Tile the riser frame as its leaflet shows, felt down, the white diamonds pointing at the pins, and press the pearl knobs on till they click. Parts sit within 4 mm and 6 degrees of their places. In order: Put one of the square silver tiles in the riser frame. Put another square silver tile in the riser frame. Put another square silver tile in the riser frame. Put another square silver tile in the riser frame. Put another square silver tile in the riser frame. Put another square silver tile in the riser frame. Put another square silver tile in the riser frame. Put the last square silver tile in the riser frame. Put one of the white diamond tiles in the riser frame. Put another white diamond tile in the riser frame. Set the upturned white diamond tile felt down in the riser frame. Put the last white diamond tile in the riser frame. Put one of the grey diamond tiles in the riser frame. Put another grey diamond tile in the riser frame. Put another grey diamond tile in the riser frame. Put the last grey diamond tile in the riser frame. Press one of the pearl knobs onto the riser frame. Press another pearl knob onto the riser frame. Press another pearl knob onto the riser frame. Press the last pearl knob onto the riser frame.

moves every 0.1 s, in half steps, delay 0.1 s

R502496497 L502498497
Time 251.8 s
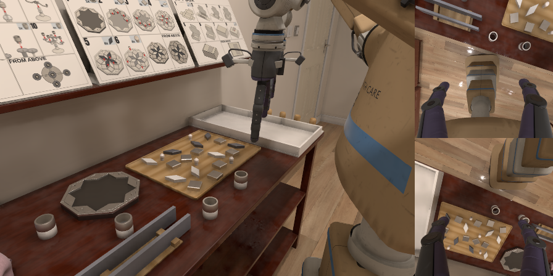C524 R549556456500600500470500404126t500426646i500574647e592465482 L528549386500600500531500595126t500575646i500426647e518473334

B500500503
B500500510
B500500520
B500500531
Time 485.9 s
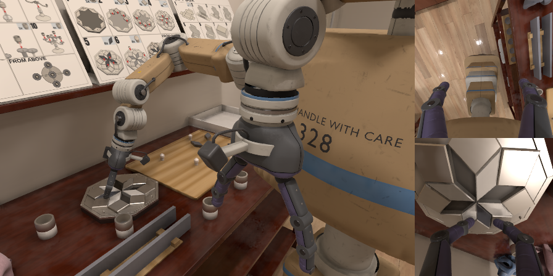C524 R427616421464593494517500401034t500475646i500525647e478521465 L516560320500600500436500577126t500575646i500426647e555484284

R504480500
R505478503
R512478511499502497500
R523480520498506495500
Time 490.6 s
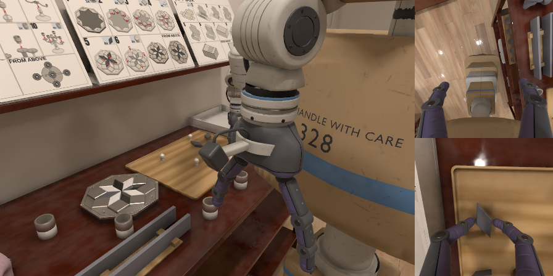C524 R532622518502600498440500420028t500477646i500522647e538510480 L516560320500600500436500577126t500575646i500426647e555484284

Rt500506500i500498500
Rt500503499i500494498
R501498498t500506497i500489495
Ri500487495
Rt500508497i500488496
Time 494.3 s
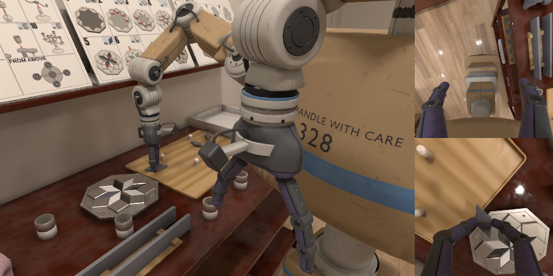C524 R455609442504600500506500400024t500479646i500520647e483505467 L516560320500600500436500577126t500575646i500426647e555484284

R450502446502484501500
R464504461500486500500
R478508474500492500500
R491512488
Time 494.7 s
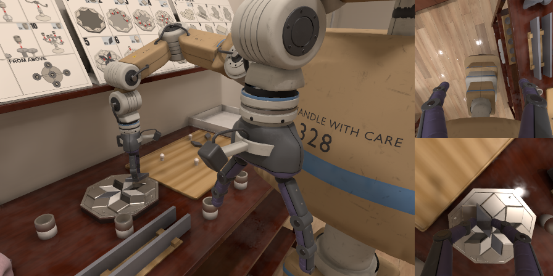C524 R446611432504600500516500401024t500479646i500520647e477514464 L516560320500600500436500577126t500575646i500426647e555484284

R498514496
R502514501
R503512502
R504506500501498503500
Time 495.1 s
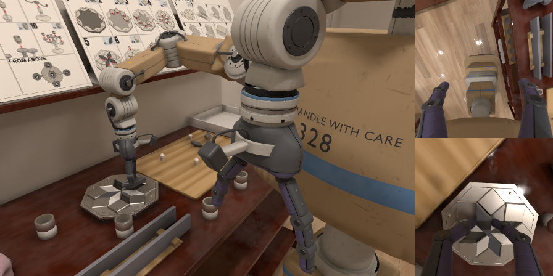C524 R444614431504600501517500401024t500479646i500520647e475518463 L516560320500600500436500577126t500575646i500426647e555484284

hold
R503496499500500500500
hold
hold
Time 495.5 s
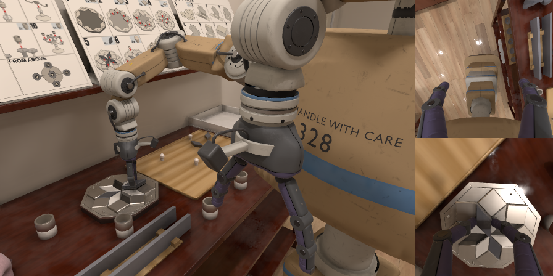C524 R444615431503600501518500402024t500479646i500520647e475518463 L516560320500600500436500577126t500575646i500426647e555484284

hold
R502496501
R500498500
R500500500
R500502500500502500500
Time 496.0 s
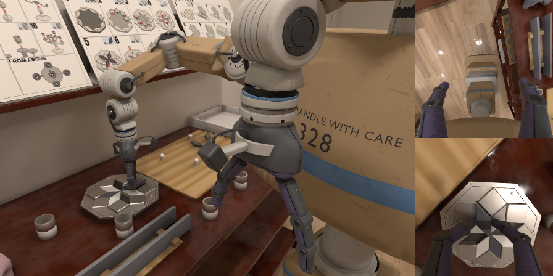C524 R444615431503600501517500402024t500479646i500520647e475519462 L516560320500600500436500577126t500575646i500426647e555484284

R502502501
hold
hold
hold
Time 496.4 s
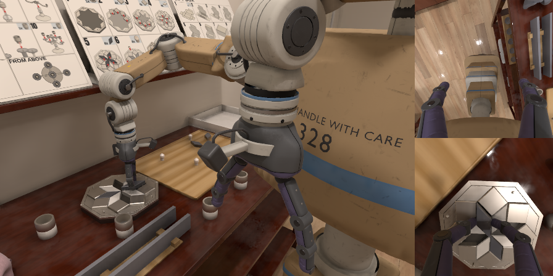C524 R444616431503600501517500401024t500479646i500520647e475519462 L516560320500600500436500577126t500575646i500426647e555484284

hold
hold
R504496500
hold
hold
R503496499
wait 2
Rt500504499i500494499
Rt500499500i500499500
Rt500498500i500502500
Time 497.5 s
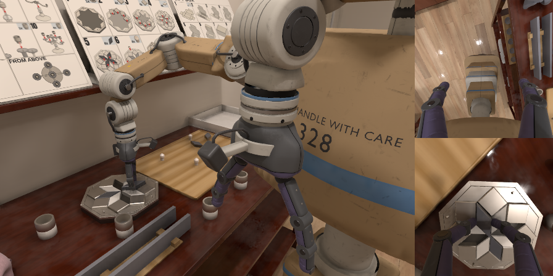C524 R444616431503600501517500401025t500479646i500520647e475519462 L516560320500600500436500577126t500575646i500426647e555484284

Rt500496500i500504500
Ri500504500
hold
hold
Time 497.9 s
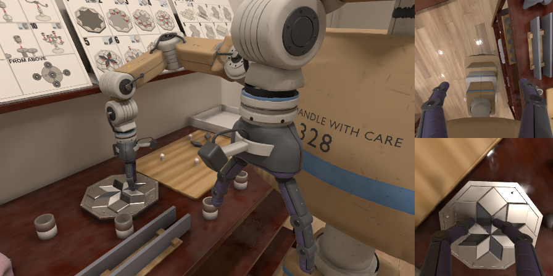C524 R444616431503600501517500401033t500475646i500524647e475519462 L516560320500600500436500577126t500575646i500426647e555484284

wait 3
R503490499
R503484499
R503478499
R504476500
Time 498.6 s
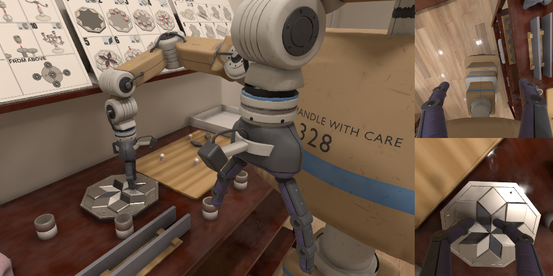C524 R444615431503600501517500401033t500475646i500525647e475519462 L516560320500600500436500577126t500575646i500426647e555484284

R509478512501502503500
R516484528500506504500
R526484547502510505500e532452521
R535484564502512505500t500499500i500501500
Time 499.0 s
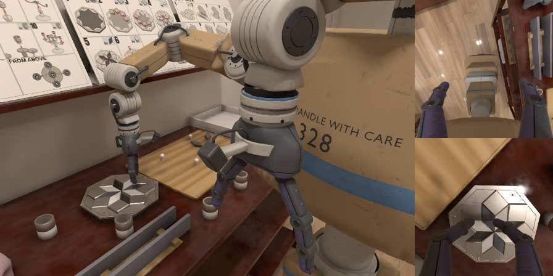C524 R447611436501600501513501401033t500475646i500525647e479511465 L516560320500600500436500577126t500575646i500426647e555484284

R544484580501514507500
R552488591501514507500t500498500i500502500
R552490594501512507500t500499500
R552494594502512505500t500499500
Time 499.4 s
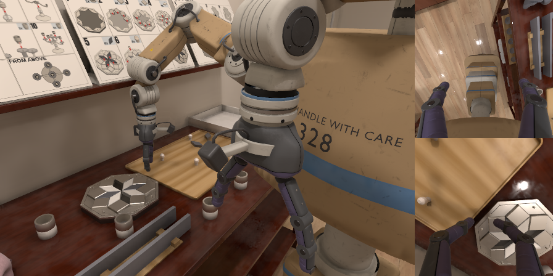C524 R456609454496600502503503400036t500473646i500526647e491497469 L516560320500600500436500577126t500575646i500426647e555484284

R551496596502512505500
R552496599501514507500
R553494597501514507500e554486515
R553492597501512507500
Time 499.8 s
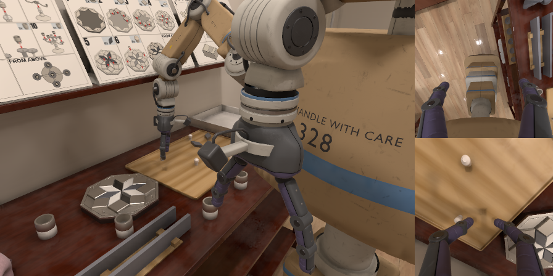C524 R465609472492600503494503400037t500473646i500527647e499492471 L516560320500600500436500577126t500575646i500426647e555484284

R552496594501512507500
R553498597501514507500
R553502597501514507500
R554504595501512507500
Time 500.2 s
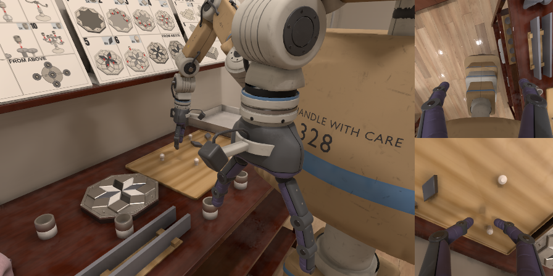C524 R475609492488599504485502401037t500473646i500527647e510491474 L516560320500600500436500577126t500575646i500426647e555484284

R554506595501512507500
R552510591501512507500
R545520583501514507500
R534528565501512507500
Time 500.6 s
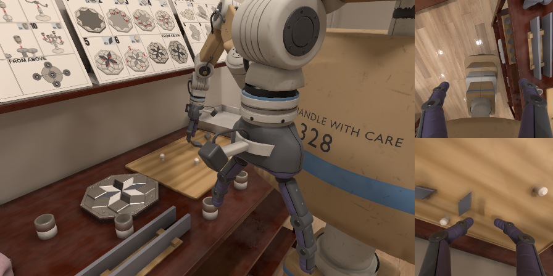C524 R485611511483598505477501403037t500473646i500527647e517496477 L516560320500600500436500577126t500575646i500426647e555484284

R524528546500510504500
R516524528501506503500
R509520512502504501500
R505518503
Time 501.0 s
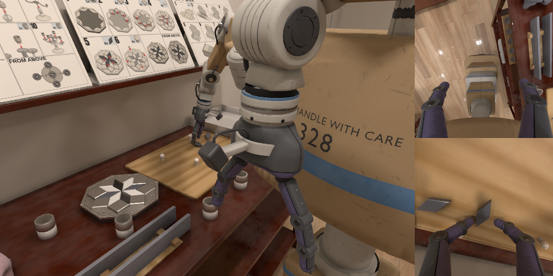C524 R490618520480598505470499404037t500473646i500527647e521506481 L516560320500600500436500577126t500575646i500426647e555484284

R503514499
R501514498
R501508498
R501504498
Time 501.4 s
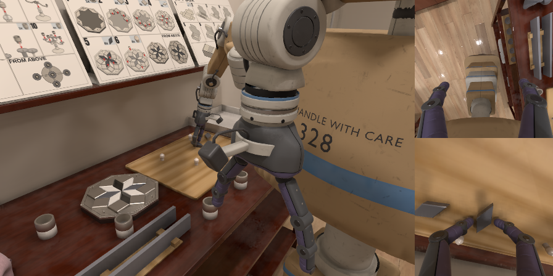C524 R490622520481598506470500405037t500473646i500527647e521509481 L516560320500600500436500577126t500575646i500426647e555484284

hold
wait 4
R504496500
hold
hold
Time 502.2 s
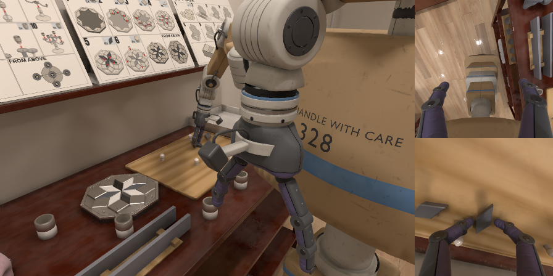C524 R490622520481598506470500405037t500473646i500527647e521509481 L516560320500600500436500577126t500575646i500426647e555484284

hold
Rt500506500i500494500
hold
Rt500506500i500494500
Rt500506500i500494500
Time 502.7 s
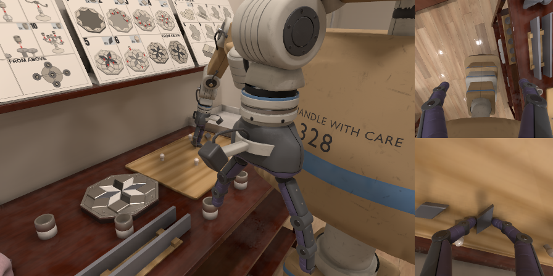C524 R490622520481598506470500405028t500478646i500522647e521509481 L516560320500600500436500577126t500575646i500426647e555484284

Rt500501499i500497499
Rt500504498i500493497
Rt500507497i500488495
hold
Ri500491497
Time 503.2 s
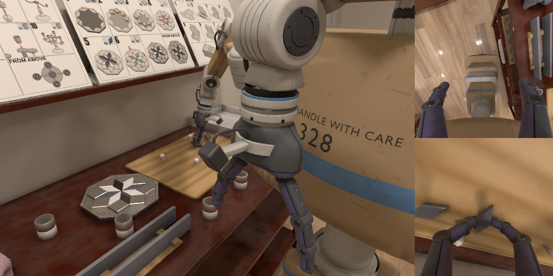C524 R490622520481598506470500405025t500479646i500520646e521509481 L516560320500600500436500577126t500575646i500426647e555484284

R504496498
hold
R503496499
hold
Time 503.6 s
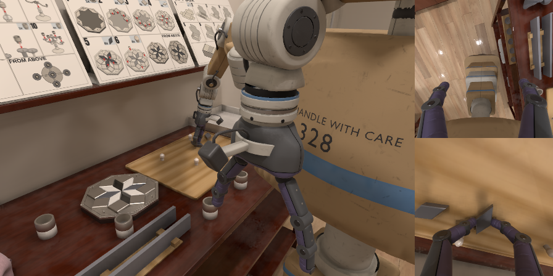C524 R490622520481598506470500405024t500479646i500520646e521509481 L516560320500600500436500577126t500575646i500426647e555484284

R503494499
R503486499
R503478499
R501470498
R498468495
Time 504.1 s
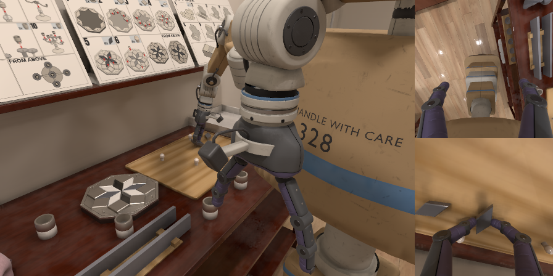C524 R490619520481598506470500405024t500479646i500520646e521508481 L516560320500600500436500577126t500575646i500426647e555484284

R496470486500502500500
R489472471500506500500
R480472454500506500500
R472474436499506502500
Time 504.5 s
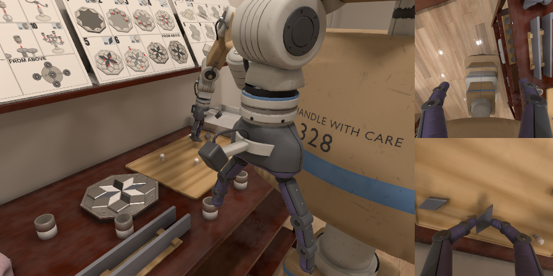C524 R487613515481598507467501406024t500479646i500520646e521499479 L516560320500600500436500577126t500575646i500426647e555484284

R465480420499506502500
R463486412500508500500
R462488409500508500500
R460488408497506501500
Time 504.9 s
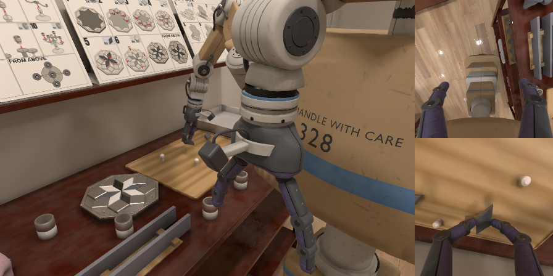C524 R480610500481598509463501407024t500479646i500520646e519494477 L516560320500600500436500577126t500575646i500426647e555484284

R457490409497506501500
R457494409500506500500
R457496409500506500500
R461498411499506502500e460514498
